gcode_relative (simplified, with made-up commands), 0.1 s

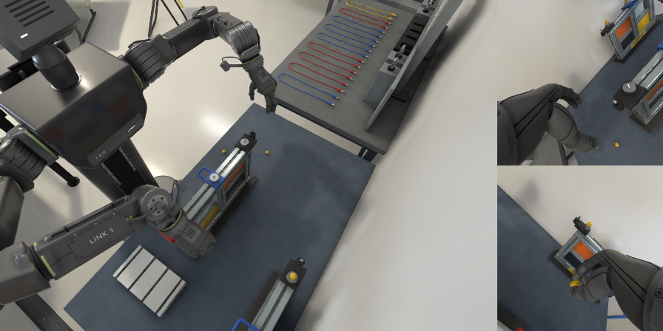R 505 -86 278, 1 1 -100, 100 5 1, 8, tips 13 28 105, 20 49 106, 5 49 106, -8 34 51, -18 34 46. L 396 355 343, 0 0 -100, -98 18 0, 62, tips 13 -2 104, 20 -76 105, 5 -77 105, -8 -33 56, -18 -33 50. Base. Camera 684 -175 965, -27 44 -86, 83 55 2

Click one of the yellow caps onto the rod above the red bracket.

T1 G91 G1 X-20.1 Y3.1 Z10.4 A0.1 B0.1 C-3.9 S0.0
